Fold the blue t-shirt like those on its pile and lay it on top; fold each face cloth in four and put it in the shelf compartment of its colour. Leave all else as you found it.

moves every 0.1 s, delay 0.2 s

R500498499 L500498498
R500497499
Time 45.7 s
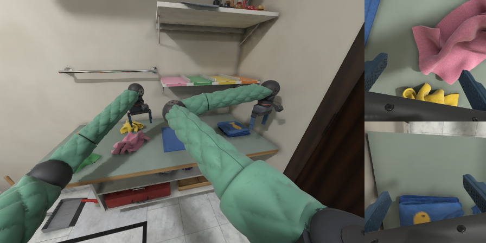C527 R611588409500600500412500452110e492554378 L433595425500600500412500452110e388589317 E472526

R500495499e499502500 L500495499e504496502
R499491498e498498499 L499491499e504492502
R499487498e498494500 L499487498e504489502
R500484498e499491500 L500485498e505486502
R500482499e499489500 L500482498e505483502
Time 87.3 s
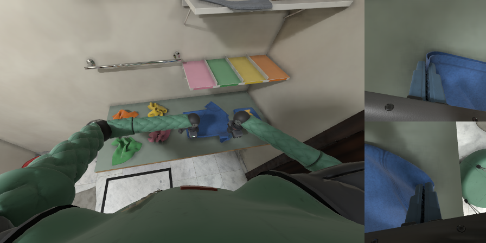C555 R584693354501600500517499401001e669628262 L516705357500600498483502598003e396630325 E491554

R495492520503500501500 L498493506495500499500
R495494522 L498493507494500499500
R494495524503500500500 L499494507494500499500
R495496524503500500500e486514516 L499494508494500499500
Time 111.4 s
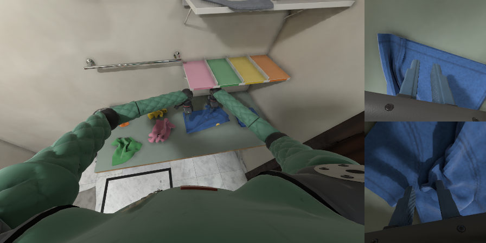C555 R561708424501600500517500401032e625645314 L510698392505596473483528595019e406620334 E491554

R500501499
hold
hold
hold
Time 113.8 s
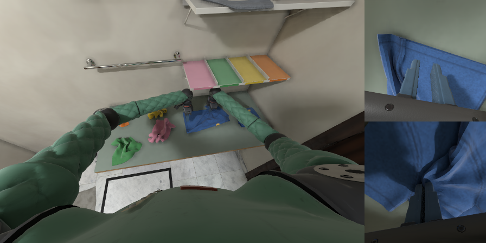C555 R561709424500600500517500401002e621648312 L510698392505596473483528595019e406620334 E491554

Re468522493
Re467520494
Re474513497
hold
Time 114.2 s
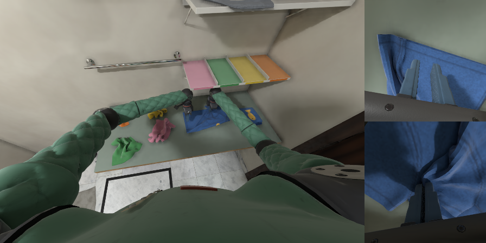C555 R561709424500600500517500401002e614656308 L510698392505596473483528595019e406620334 E491554

hold
hold
R501492496503500500500
R502486492505500501500
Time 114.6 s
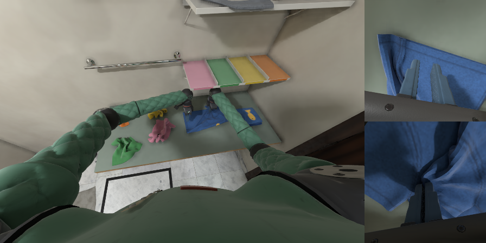C555 R561709424500600500517500401002e609659306 L510698392505596473483528595019e407620334 E491554

R504481487507500501500
R506478483509500501500
R508478481509500502500
R508481480509500502500
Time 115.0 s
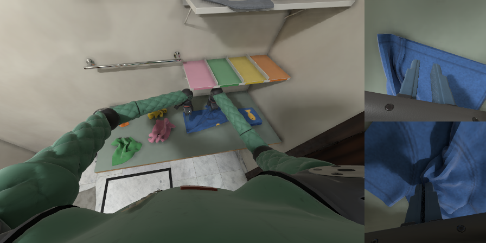C555 R562705421500600506517506402002e612660301 L510698392505596473483528595019e407620334 E491554

R509483479509500502500
R509484477509500501500e516503473
R511485477509500501500e515502472
R510486477508500501500e515501473
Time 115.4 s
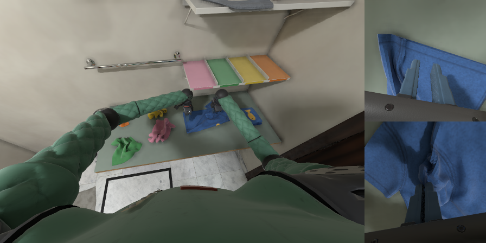C555 R566696412497598521516521404002e624661286 L510698392505596473483528595019e406620334 E491554

R511485477506500501500e515498477
R510483477504500501500e515497481
R509482477e513496484
R509482477502500500500
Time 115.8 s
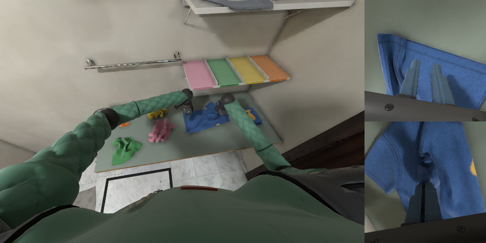C555 R570691404496595530516531406002e630661277 L510698392505596473483528595019e406620334 E491554

R508482476
R507484475
R508486474499500500500
R508488473497500500500e510495488
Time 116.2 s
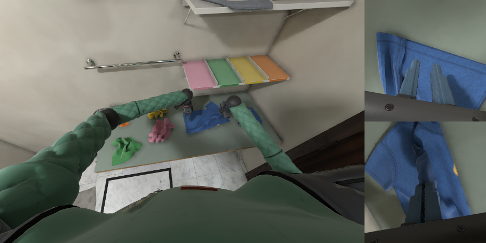C555 R575684394495594533516534407002e638658266 L510698392505596473483528595019e406620335 E491554

R508490471495500499500e509495491
R507492470493500498500e509495494
R507494471492500498500e508495496
R505495473492500499500
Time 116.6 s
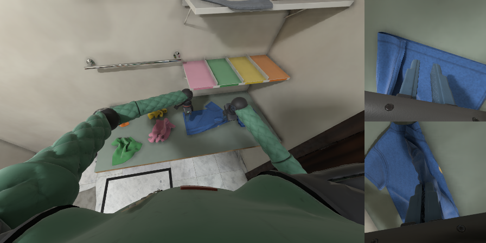C555 R578679383496596529516529406002e643655260 L510698393505596473483528595019e406620335 E491554

R503497478494500499500
R502498484496500499500
R501498491497500500500
hold
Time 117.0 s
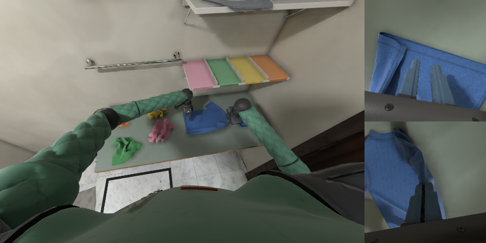C555 R580678373497598519516520403002e646653257 L510698393505596473483528595019e406620335 E491554

hold
hold
hold
hold
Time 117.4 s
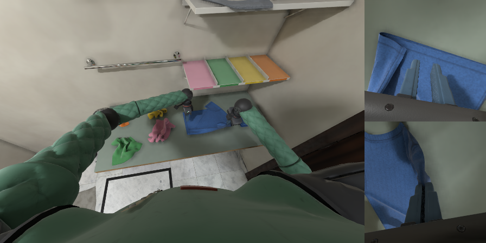C555 R581678372497598517516518403002e647653257 L510698393505596473483528595019e406620335 E491554

hold
R502505490499500499500
R503511481497500499500
R504515476496500499500
R503514476495500499500e500501489
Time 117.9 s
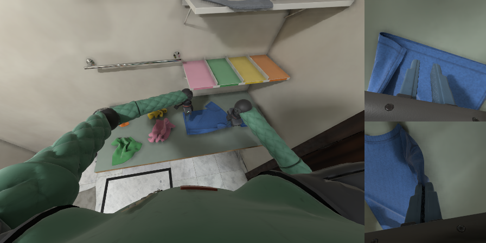C555 R582681368498599515516516403002e648652254 L510698393505596473483528595019e406620335 E491554

R501510483495500499500
R500505492496500499500
R498498504499500500500
R497494514503500501500
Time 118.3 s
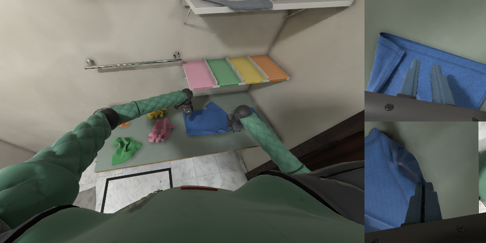C555 R582685362499600510517510402002e648652250 L509698393505596473483528595019e406620335 E491554

R494490523505500501500
R493489529505500501500e488506525
R493490531505500500500e487507526
R494494529505500500500e488506524
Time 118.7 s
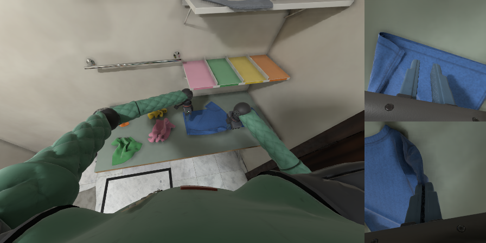C555 R581683370498599514516514402002e646654257 L509698393505596473483528595019e406620335 E491554

R496498526505500501500e490505521
R496500525504500501500e489505519
R496503524504500501500
R495506525504500500500
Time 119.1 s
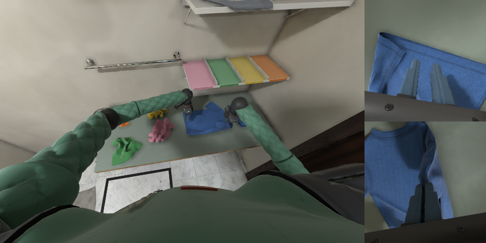C555 R579682382497598520516520403002e642656264 L510698393505596473483528595019e406620335 E491554

R496509522503500500500
R496510522
R496512519
R496514519500500500500
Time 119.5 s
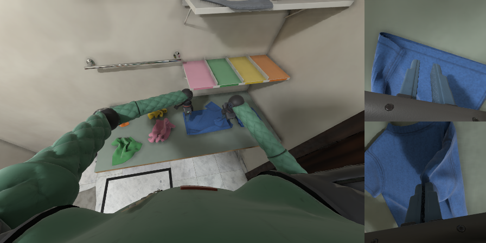C555 R578686391496597523516524404002e639657269 L510698392505596473483528595019e406620335 E491554

R496516516497500499500e483506521
R497517514494500499500
R498518513491500498500
R498518512488500498500
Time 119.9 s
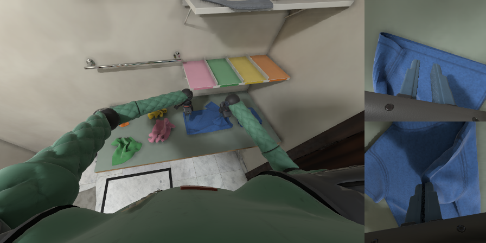C555 R576694400497598519516519403002e633659277 L510698392505596473483528595019e406620335 E491554

R497518509486500497500
R498517507485500497500
R499514505485500497500
R499509502487500498500
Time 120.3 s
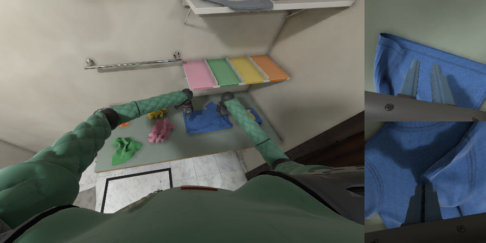C555 R575702404501600500517500401002e627658289 L510698392505596473483528595019e406620334 E491554

R499505500490500498500
R499503499493500499500
R499501499496500499500
hold
